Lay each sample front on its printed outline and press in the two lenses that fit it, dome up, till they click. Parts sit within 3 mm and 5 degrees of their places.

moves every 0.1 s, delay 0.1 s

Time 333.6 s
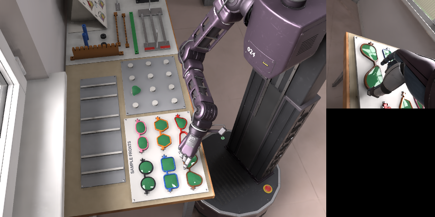C555 R528772392498600498447497415045t512500604i512578605m505536562r492534555l482533550e529724480

hold
Rt500505500i500495500
hold
Rt500505500i500495500
Rt500504500i500495500
Rt500504500i500495500
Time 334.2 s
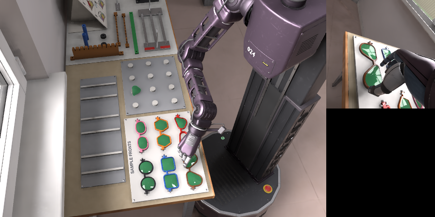C555 R528771392498600498447497415038t512505604i512573605m505536562r492534555l482533550e529724480

Rt500504500i500495500
Rt500504500i500495500
Rt500504500i500495500
Rt500504500i500495500
Rt500504500i500495500
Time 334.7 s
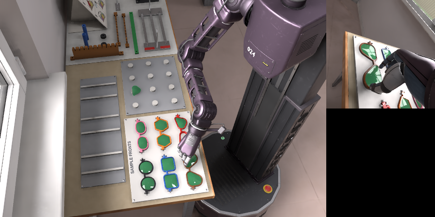C555 R527771392498600498447497415028t512511604i512565605m505536562r492534555l482533550e529724480

Rt500504500i500495500
Rt500504500i500495500
Rt500504500i500495500
Rt500504500i500495500
Rt500504500i500495500
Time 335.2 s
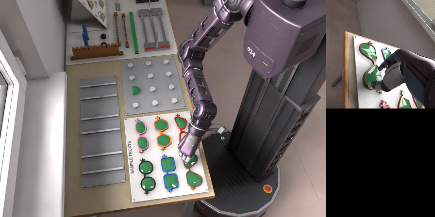C555 R527771392498600498447497415018t512517604i513558605m506536562r492534555l482533550e529724480

Rt500504500i500495500
Rt500504500i500495500
Rt500505500i501495500
Rt500505500i500496500
Rt500505500i500497500
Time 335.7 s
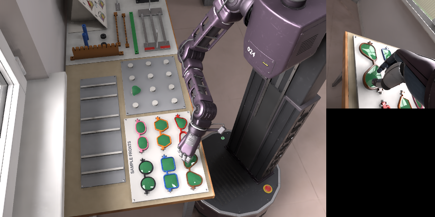C555 R527771392498600498447497415007t512524604i513549606m506536562r492534555l482533550e529724480

Rt500505500
Rt500505500i500499500
R501501500t500501499i500498499
R500503500t500505498i501493498m500500499r500500499
R500505499t500502500i500501500m499500500r500500501
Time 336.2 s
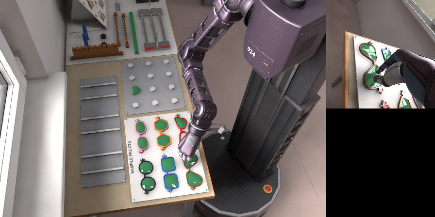C555 R528772392498600498447497415000t513530604i514546605m506536562r492534555l482533550e529724480

R500505499
R501506499i500499500
R501507500501500500500t501505498i501493497m500500498r499500498l500500499
Rt502510496i502488495l501500498
R500508500t502508497i502491496m500500497r500500497
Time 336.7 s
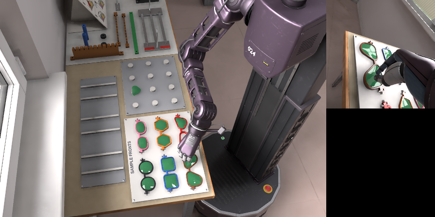C555 R528772392498600498448497415000t512534603i514542604m505537561r492534555l482533549e530725480

Rt502508497r500500497l501501498
Rm500500497l501500498
R500504500t503507498i500496498r500500498l500500498
R500504500m501500497r500500498l500500498
R500504500r500500498l500500498
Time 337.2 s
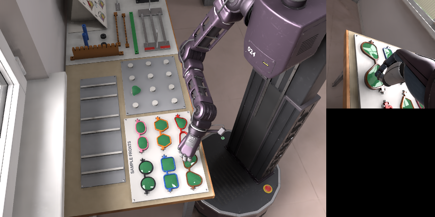C555 R528773392498600498448497415000t509540600i516536601m505537557r492534551l482533546e530725480

R500505500t507491504i498508503m500500505r500500505l501500504
R500505500t506495503i499504502m500500505r500500504l501500504
Rt506500501i500500501m500500501r500501500l500501501
Rt506501501m500500497r500500497l501500498
Rl501500498
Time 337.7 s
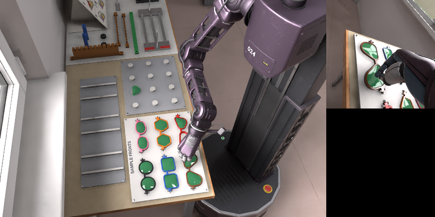C555 R527773392497600498448497415000t508542599i516534601m506537559r492534553l482533548e530725480

R501506500t505499501m500500497r500500498l501501498
Rt504496502i499505502r499500498l500500498
Rt504494503i498508503m500500498l500500498
Rt503493504i498509504r500501499l500501499
hold
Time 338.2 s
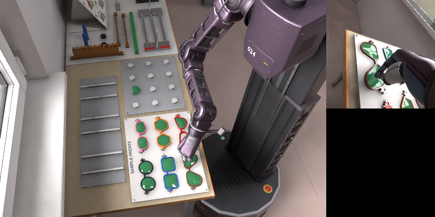C555 R528773392497600498448497415000t508543599i516534600m505537555r492534549l482534544e530725480

R500503500t505492504i499509504m500500501r500501501l500500501
R500499501t505489504i498512504m500500502r500500502
R500495501t504485505i497516505m500498504r500499505l501499504
R500492500t504484505i497516505m500499506r500500505l500499504
R500492499m500500505r500500504l500499504
hold
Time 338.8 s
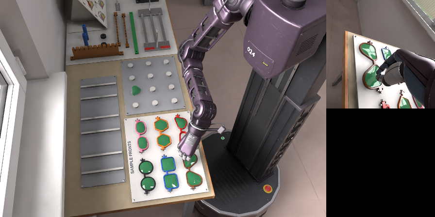C555 R527771392498600499448498415000t512530604i513549605m505536561r492534555l482533549e529724480

hold
hold
R498498503t500489500i499511500
R495495509t500478500i499522500
R492492515500499500500i500520500
R489492520500497500500
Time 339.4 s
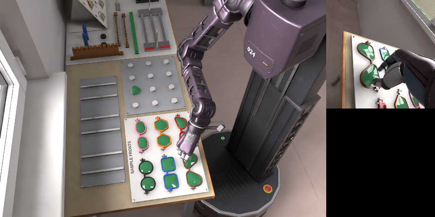C555 R526770394498600499447498415019t512518605i512561606m505536562r492534556l482532550e528724482

R483495527500492500500
R479497532500487500500
R477499535500484500500
R479500536500483500500
R479501536500483500500e476461531
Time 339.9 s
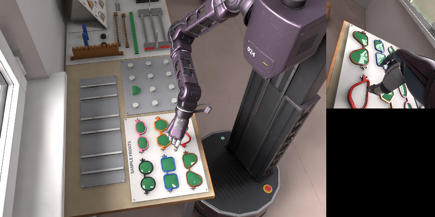C555 R517767408498600498462497407037t512506605i513573606m505536562r492534556l482532550e519713498

R479501536501483500500
R478500536501483499500
R478500536500483499500
R478500535500483499500
R479500534500483500500
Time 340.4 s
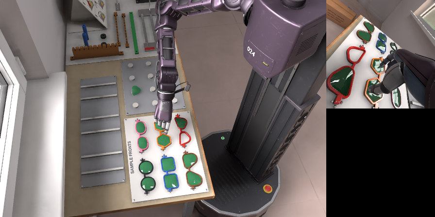C555 R504767429499600498496498400037t512506605i513573606m505536562r492534556l482532550e506689512

R479499531500485500500
R480499529501487500500e493478505
R482499529501487500500
R483500532500485499500
R481500534500483499500
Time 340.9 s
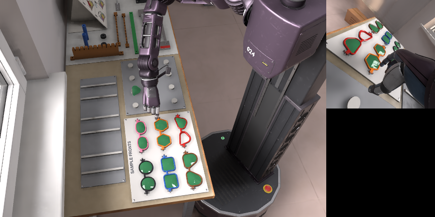C555 R494767443499600498518498402037t512506605i513573606m505536562r492534556l482532550e502679514

R480500533500482500500
R479501533500482500500
R478501535500483500500
R479502534500485500500
R482504530500489500500
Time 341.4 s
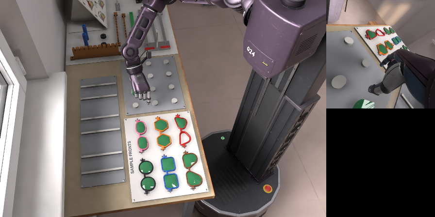C555 R482768463500600497549497413037t512506605i513573606m505536562r492534556l482532550e505681517

R486506525500493500500
R489506519
R492506514
R494504510
R497502506
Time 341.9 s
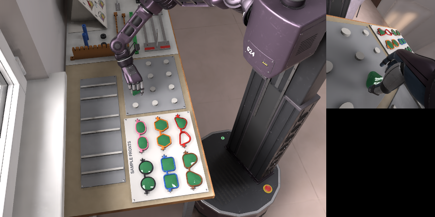C555 R475770474501600497556497417037t512506605i513573606m505536562r492534556l482532550e504685514

R499501502
hold
hold
hold
R501501499
R501504499501500501500
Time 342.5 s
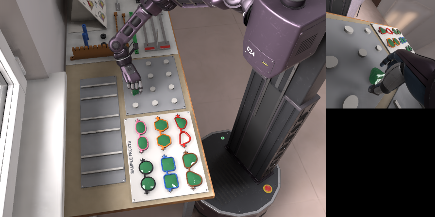C555 R474771475501600497556497417037t512506605i513573606m505536562r492534556l482532550e504685514

R502505498
R501505499501499500500
R501504499
R501503499
hold
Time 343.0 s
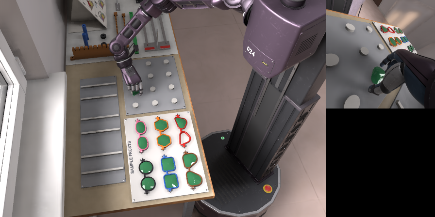C555 R474774475501600498557498418037t512506605i513573606m505536562r492534556l482532550e504687512

hold
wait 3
R501498499
hold
hold
hold
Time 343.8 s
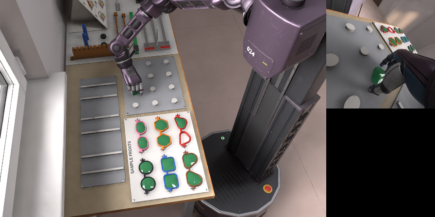C555 R474774475501600498557498418037t512506605i513573606m505536562r492534556l482532550e504687512

Rt500505500i500496500
hold
Rt500505500i500496500
Rt500504500i500496500
Rt500504500i500495500
Ri500495500
Ri500497500r500500499l500500499
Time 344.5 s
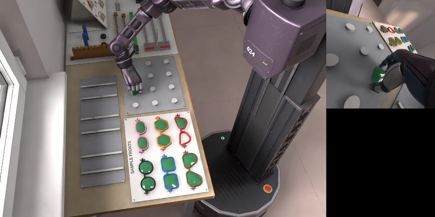C555 R474774475501600498557498418028t513511605i513567606m505536562r492534556l482532550e504687512

Rm500500498r500500498
Rl500501498
Rt500504499i500497499m500500498r500500498
hold
hold
R501497500e498496500
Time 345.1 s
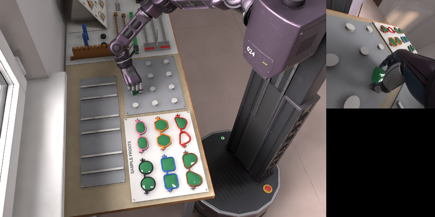C555 R474774475501600498557498418027t513512604i512567605m505536560r492534553l482533548e504687512

R501495499
R501493499
R502492498
R504490495
R507490490
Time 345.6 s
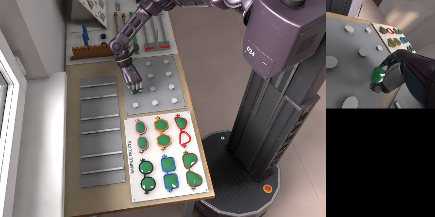C555 R475771475500600498557498418027t513512604i512567605m505536560r492534553l482533548e504683514

R511490485
R516491480500501500500
R524496474500502500500
R530500469500503500500
R534501464500504500500
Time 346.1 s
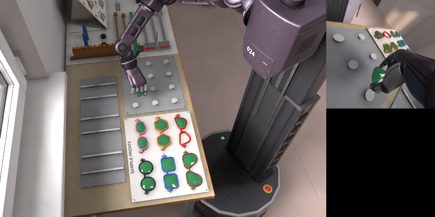C555 R483767465500600499555499417027t513512604i512567605m505536560r492534553l482533548e505681517

R534500462500504500500e497500496
R534500460499504499500
R534500460499504500500
R534500461500504500500
R533499461500504500500
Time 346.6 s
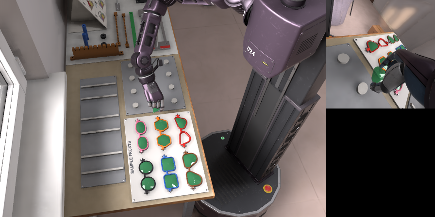C555 R501768446500600498549499413027t512512604i512567605m505536560r492534553l482533548e503682513

R532499461499504499500
R532499462499504499500e491509478
R530498464500504500500
R527498467500504500500
R522502473
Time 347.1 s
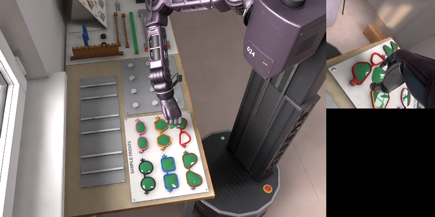C555 R515768428500600498544498410027t513512604i512567605m505536560r492534553l482533548e499687504

R518505479
R513507485500501500500
R510506488
R507504491
R505503494
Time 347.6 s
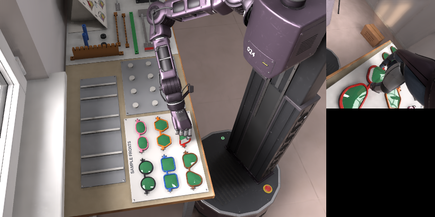C555 R524770418501600498541498409027t512512604i512567605m505536560r492534553l482533548e501695496

R503502497
hold
hold
hold
R500501500500500502500
R499503500
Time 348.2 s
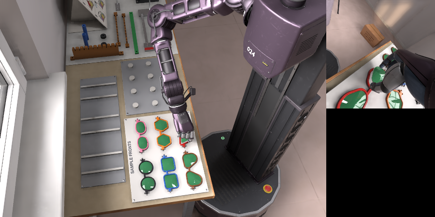C555 R525771417501600498541498409027t513512604i512567605m505536560r492534553l482533548e501696496

R500504500499500502500
R500503500
hold
hold
R501500499
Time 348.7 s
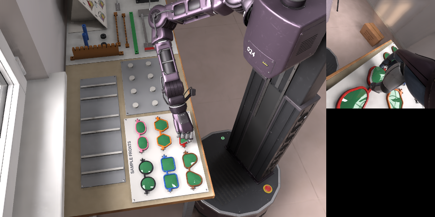C555 R525772417498600497541498409027t512512604i512567605m505536560r492534553l482533548e502697496

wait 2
Rt499502500i500498500m500500499
Rt499500500i500499500m500500499
Rt500498500i500502500m500500501
Rt501497500i500503500m500500501
hold
Rr500500501
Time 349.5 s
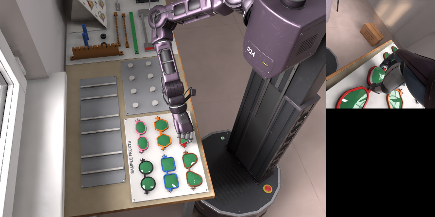C555 R525772417498600497541498409031t512510604i512569605m505536560r492534553l482533548e502697496

Rm500500501r500500502l500500501
Rm500500502l500499502
hold
Rr500500501
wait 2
R499498496
R498496494
R499497495
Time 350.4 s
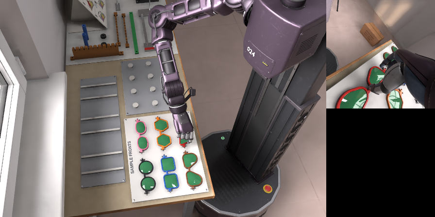C555 R524772417498600497541498409032t513509604i512570605m505536562r492534555l482532550e502697496

hold
R501499499
hold
hold
Rt500505500i500495500
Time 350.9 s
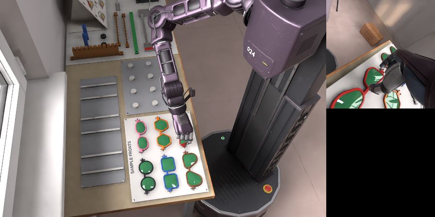C555 R524771415498600497541498409032t513509604i512570605m505536562r492534555l482532550e502697495

hold
Rt500505500i500495500
Rt500504500i500495500
Rt500504500i500495500
Rt500504500i500495500
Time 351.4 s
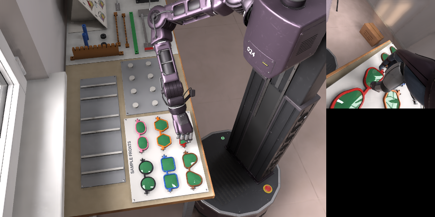C555 R524771415498600497541498409021t513515604i512562605m505536562r492534555l482532550e502697495

Rt500504500i500496500
Rt500504500i500496500
Ri500496500
Rt499504500i500496500
Ri500496500
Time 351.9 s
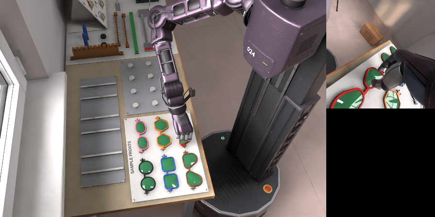C555 R524771415498600497541498409014t513520604i513556605m505536562r492534555l482532550e502697495

Rt500504500i501496500
Rt500504500i500495500
Rt500504500i500496500
Rt500504500i500495500
Rt500504500
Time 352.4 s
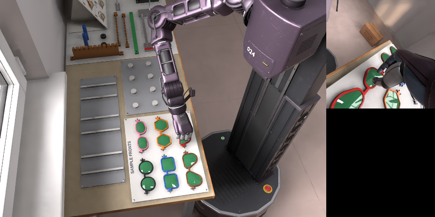C555 R524771415498600497541498409005t512526604i513550605m505536562r492534555l482532550e502697495

Rt500504500
Rt500501500
R501502499t501504499i501494499r500500499
R501504499t500502500i500499500r500500501
R501505500t500504499i500496499r499500500
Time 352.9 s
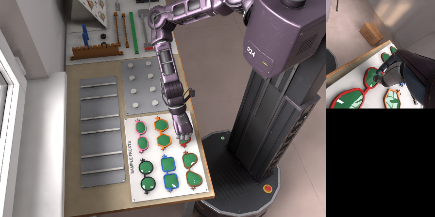C555 R524772415498600497541498409000t513531604i514544605m505536562r492534555l482532550e502697495

R501505500t500500501i500503501r500500501
R501506500
R500507499t500499501
Ri500501500
R500507500
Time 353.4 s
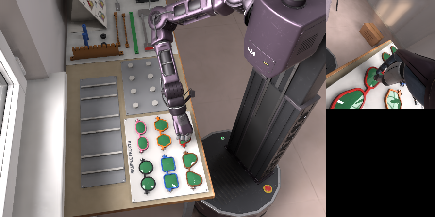C555 R524772415498600497541498409000t513532604i514547606m505536562r492534556l482532550e502697494

hold
R501506500t499499501
R501505500
Rt499498501
R500505500t499498500
R500504500
hold
hold
R500505500t499497501
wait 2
R500501500t499493501i499504500
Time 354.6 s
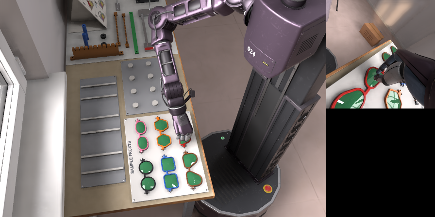C555 R524772415498600497541498409000t513532604i514547606m505536562r492534556l482532550e502697494

R501497500t499492501
R501492500t499491500
R501490500t501498500
R501493499t501502500
Rt501503500
